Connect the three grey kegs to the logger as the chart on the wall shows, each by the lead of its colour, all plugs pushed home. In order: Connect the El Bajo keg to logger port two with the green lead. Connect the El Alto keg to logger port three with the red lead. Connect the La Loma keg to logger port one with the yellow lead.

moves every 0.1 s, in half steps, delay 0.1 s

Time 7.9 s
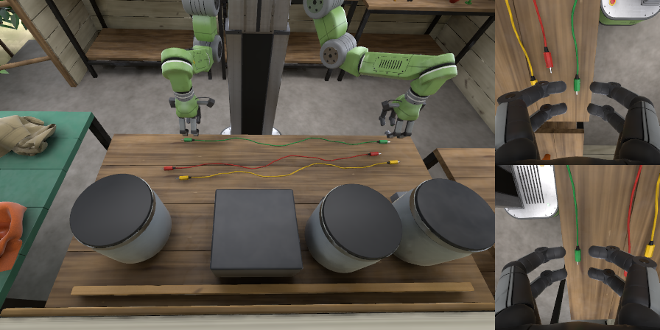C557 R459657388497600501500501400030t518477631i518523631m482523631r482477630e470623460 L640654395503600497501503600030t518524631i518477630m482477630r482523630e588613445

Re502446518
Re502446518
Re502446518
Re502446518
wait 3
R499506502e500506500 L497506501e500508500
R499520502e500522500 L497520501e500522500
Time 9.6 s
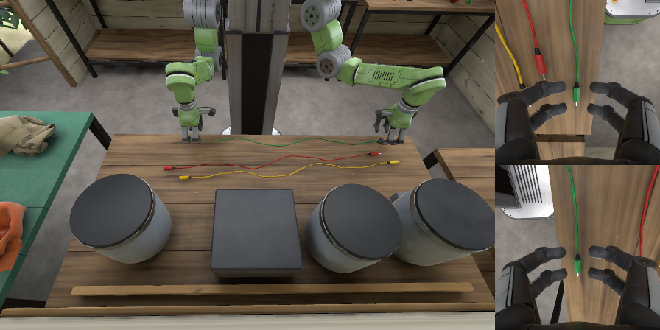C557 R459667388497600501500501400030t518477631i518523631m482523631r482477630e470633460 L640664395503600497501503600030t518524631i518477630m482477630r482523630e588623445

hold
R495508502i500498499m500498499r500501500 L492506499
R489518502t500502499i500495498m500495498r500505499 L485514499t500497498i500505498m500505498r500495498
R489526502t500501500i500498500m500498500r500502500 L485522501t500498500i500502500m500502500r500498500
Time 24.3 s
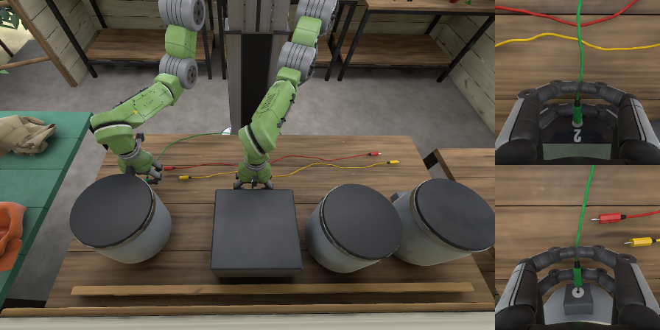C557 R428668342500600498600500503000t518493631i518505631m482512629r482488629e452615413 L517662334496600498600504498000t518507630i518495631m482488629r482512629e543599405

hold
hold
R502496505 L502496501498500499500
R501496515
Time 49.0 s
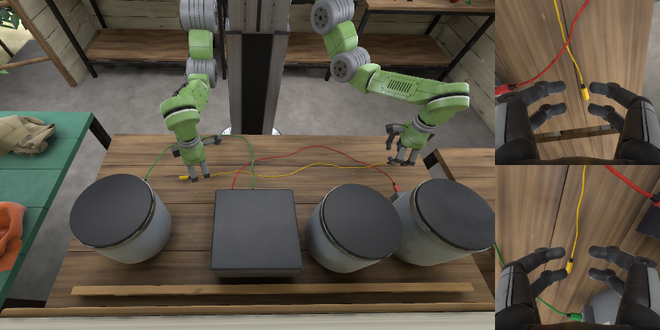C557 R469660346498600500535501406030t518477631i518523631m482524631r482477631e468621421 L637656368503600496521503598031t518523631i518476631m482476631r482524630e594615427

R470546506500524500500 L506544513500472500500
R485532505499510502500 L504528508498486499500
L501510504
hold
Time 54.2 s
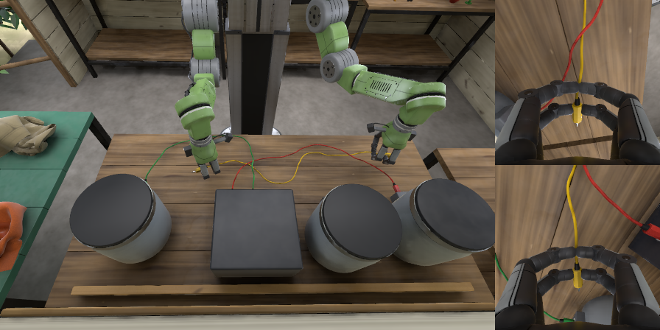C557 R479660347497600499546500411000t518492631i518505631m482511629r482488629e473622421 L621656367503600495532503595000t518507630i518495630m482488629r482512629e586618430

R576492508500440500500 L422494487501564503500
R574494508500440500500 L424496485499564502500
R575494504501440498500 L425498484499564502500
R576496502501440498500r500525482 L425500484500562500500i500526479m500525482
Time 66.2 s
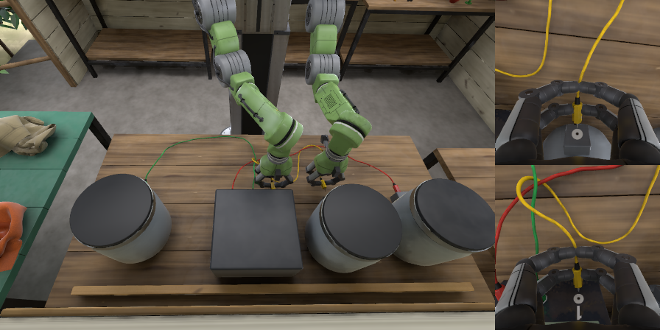C557 R531667340500600498600500500000t518492631i518504631m482511629r482488629e495609409 L574663342497600496600504508000t518508632i518495631m482488629r482512629e569615419

R500500489500504500500 L502500490
R502498490 L502500490
R502498490500502500500 L502500490
R500498489498504499500 L502500490
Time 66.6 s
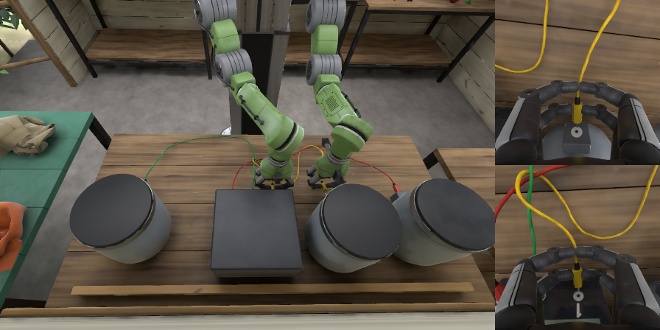C557 R531667338500600498600500498000t518492631i518504631m482511629r482488629e496607407 L574664340497600496600504508000t518508632i518495631m482488629r482512629e569614417

R499498491 L501500492
R499498491 L499498491
R499498491 L500494489
R498498493 L501494492
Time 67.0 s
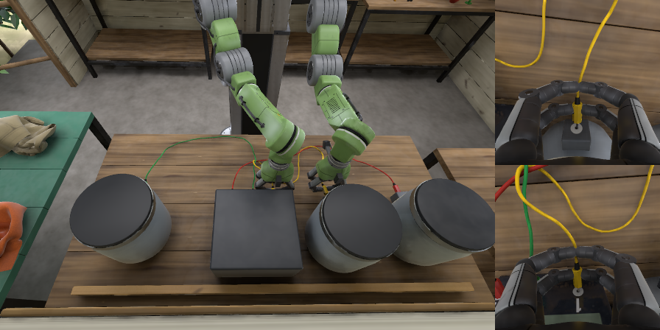C557 R531667335500600498600500497000t518492631i518504631m482511629r482488629e497604405 L575664337497600496600504508000t518507632i518495631m482488629r482512629e570612415

R499494491 L501492492
R502492490 L501490492
R500492487 L500492489
R500496489 L500494487
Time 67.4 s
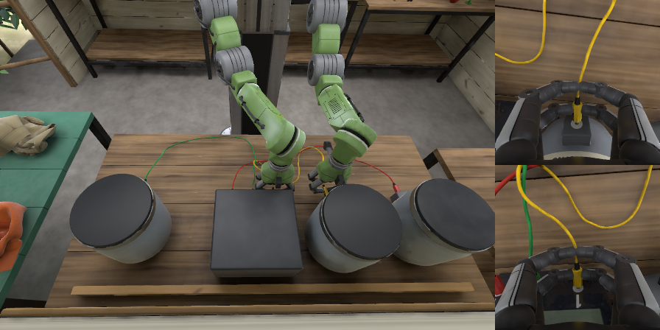C557 R531667334500600498600500497000t518492631i518504631m482511629r482487629e497602403 L575663336497600496600504508000t518507632i518495631m482488630r482512629e570611413

R499496485t501519485 L501494485
R499496480m500476483 L501496485
R500494477 L502496482
R500500500500500500500 L500498500
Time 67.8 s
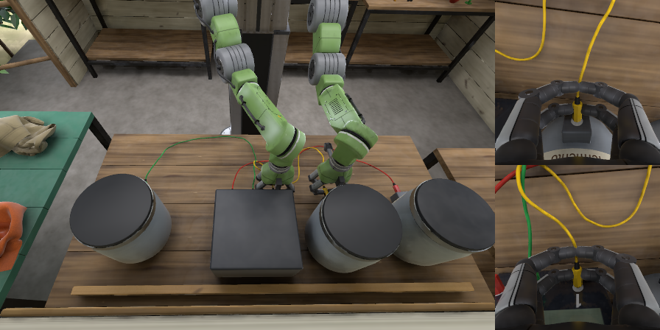C557 R531667333500600498600500496000t518492632i518504631m482511629r482487629e497600402 L575663335497600497600504508000t518507632i518495631m482488630r482512629e570609411

Rr500526482
hold
hold
hold
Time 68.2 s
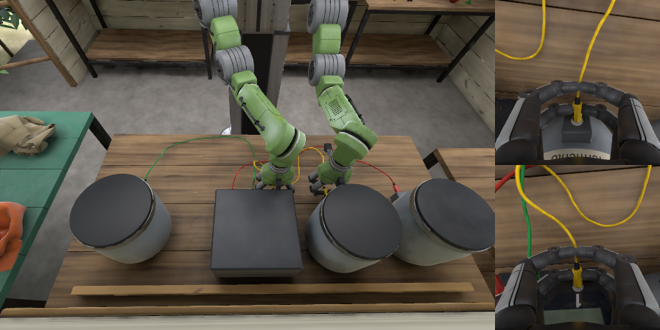C557 R531667333500600498600500496000t518492632i518504631m482511629r482487629e497601403 L575663334497600496600504508000t518507632i518495631m482488630r482512629e570610411

hold
R498500499 L500494500
R498496495 L499492496
R498494493 L501490492
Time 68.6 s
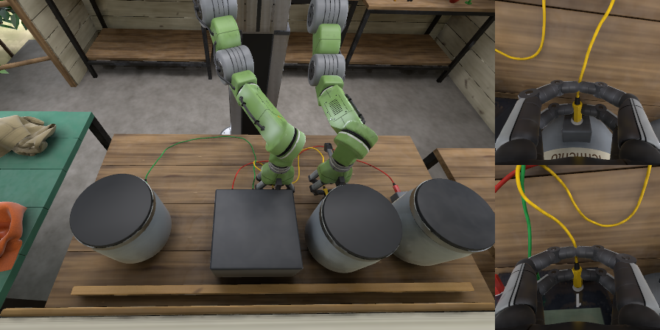C557 R531667333500600498600500496000t518492631i518504631m482511629r482487629e497601403 L575663334497600496600504508000t518507632i518495631m482488630r482512629e570610411

R498494489 L502492490
R498496487 L501492485
R497496484 L502494484
R498496482 L502494484
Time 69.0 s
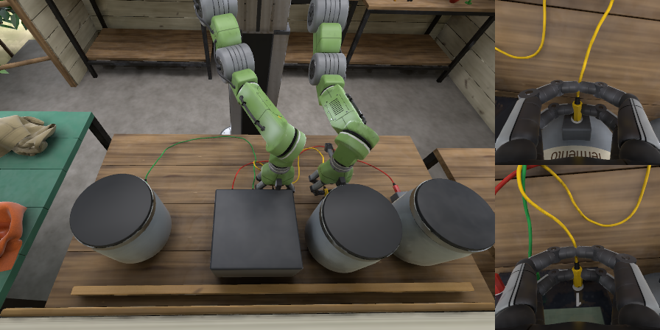C557 R531666333500600499600500496000t518492631i518504631m482511629r482487629e498600401 L575663334496600497600504508000t518507632i518495631m482488630r482512629e570609410

L503494486
hold
hold
R498496499 L501492496r500475482
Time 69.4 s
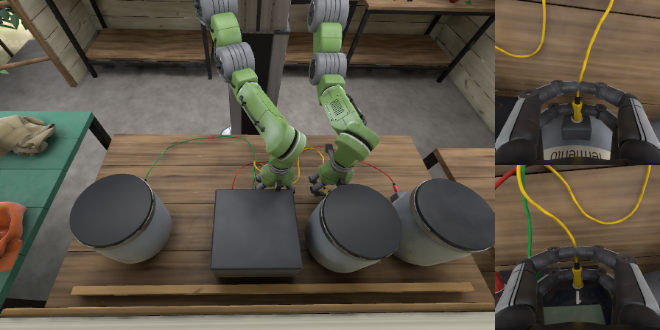C557 R531666332500600498600500496000t518492632i518504631m482511629r482488629e498599400 L575663333496600497600504508000t518507632i518495631m482488630r482512629e570608409

R498496506 L501492504
R497498508 L501494504
Lm500527480
L499492504
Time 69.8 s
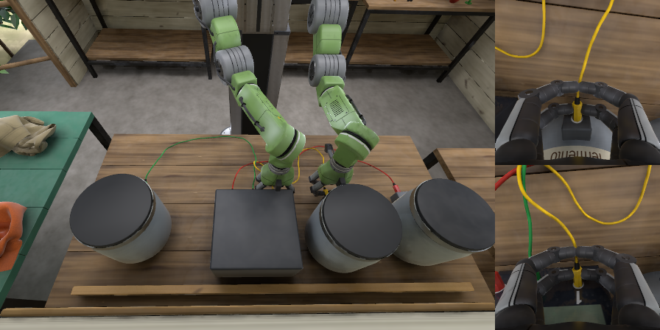C557 R531666332500600498600500496000t518492631i518504631m482511629r482488629e497601402 L575663334497600496600504508000t518507632i518495631m482488630r482512629e570609411

Rm500475482
Ri500474478m500476483 Lm500526481r500475483
R499496504t500511490i500483486m500483489r500518489 Lt500489490i500517485m500519487r500482489
Rt500497496i500502496m500498497r500502497 L499492504t500504497i500498495m500503496r500498497
Rt500486500i500517500m500510501r500491501 Lt500514500i500483500m500491500r500510501
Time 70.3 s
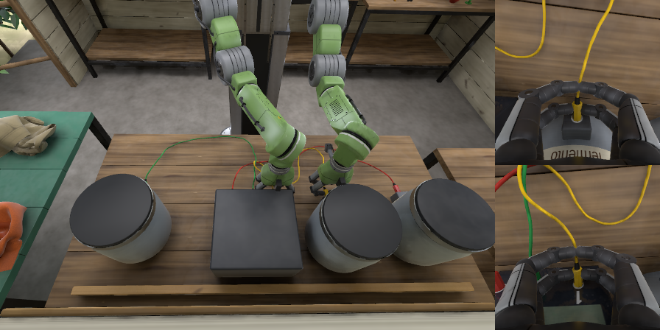C557 R531666332500600498600500496000t518492631i518505631m482512629r482487630e497601402 L575663334497600496600504508000t518508631i518495631m482488631r482512630e570609411

Rt500484502i500520501m500512502r500489501 Lt500516501i500480501m500489500r500512501
Rt500488502i500517502m500513502r500489501 Lm500488501r500511501
R498492506t500496500i500507500m500506500r500495500 L500496506t500504500i500493500m500494500r500505500
R496468516t500500499m500501500r500499500 L505470517i500499500m500499500r500501500
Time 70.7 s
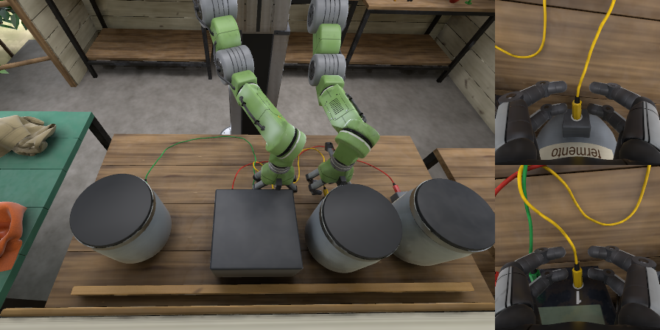C557 R531666333500600498600500496031t518476631i518523631m482524631r482477630e497601402 L575662334497600496600504508031t518524631i518477631m482476631r482524631e570609411

R490440533 L511442534
R480420555 L520422556r500499500
R474418571499500502500 L525424573
R479438563 L521440565
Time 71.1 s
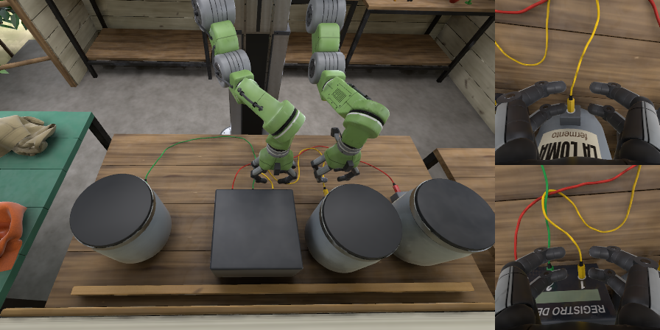C557 R528653340500600497600500496031t518477631i518524630m482524631r482477630e495607407 L578650342497600495600504508031t518524631i518477630m482477631r482523631e571611416

R487462542 L515462546
R490474528e499500502 L513474530e504478518
R489476526 L514478526
R489476530 L513476530
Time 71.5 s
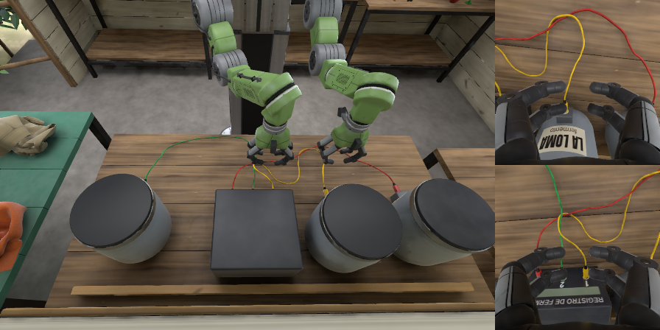C557 R526645349499600497600500496031t518477631i518524630m482523631r482477630e493611413 L582642351497600495600504508031t518524631i518477630m482477631r482523631e572609424

R487472536 L512472536
R488464538 L514462539
R491466535 L513464535
R494480521 L508480520
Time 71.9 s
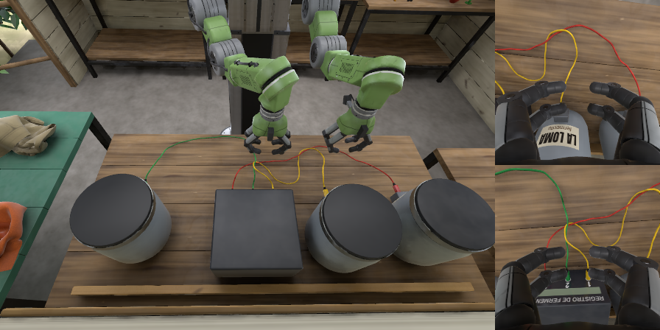C557 R524640355499600497600501496031t518477631i518524630m482523631r482477630e491606419 L585637357497600495600504508031t518524631i518477630m482477631r482523630e573605429

hold
hold
L498498499
R499498502
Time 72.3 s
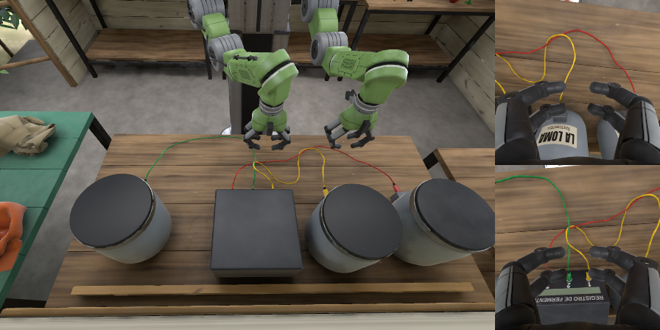C557 R523638357499600498600501496031t518477631i518524630m482523631r482477630e490603421 L586634359497600496600504508031t518524631i518477630m482477631r482523630e573603431

hold
hold
hold
hold
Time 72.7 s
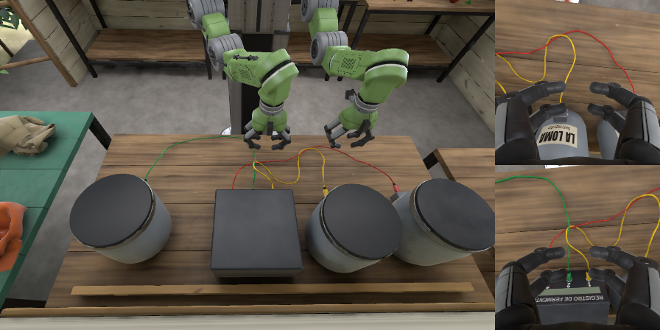C557 R523638357499600498600501496031t518477631i518524630m482523631r482477630e490603421 L586634360497600496600504508031t518524631i518477630m482477631r482523630e573603431

R499498502
hold
hold
hold
hold
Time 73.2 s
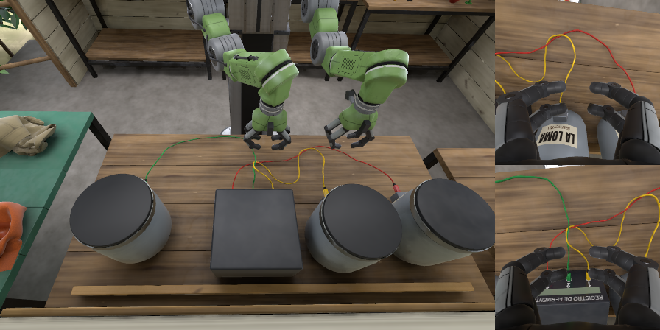C557 R523638357499600498600501496031t518477631i518524630m482523631r482477630e490603421 L586634359497600496600504508031t518524631i518477630m482477631r482523630e573603431

hold
hold
hold
hold
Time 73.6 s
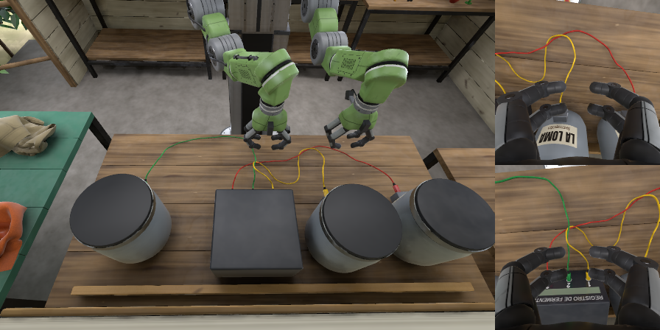C557 R523638357499600498600501496031t518477631i518524630m482523631r482477630e490603421 L586634359497600496600504508031t518524631i518477630m482477631r482523630e573603431

hold
hold
hold
hold
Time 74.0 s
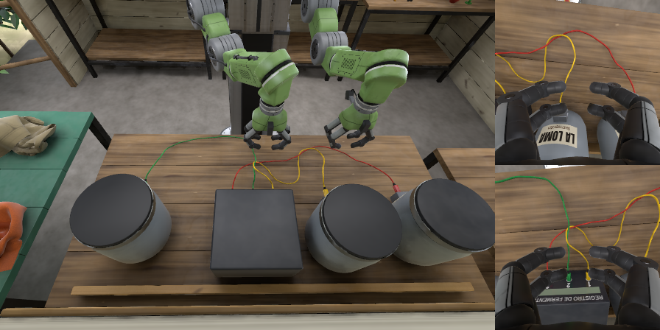C557 R523638357499600498600501496031t518477631i518524630m482523631r482477630e490603421 L586634359497600496600504508031t518524631i518477630m482477631r482523630e573603431

done
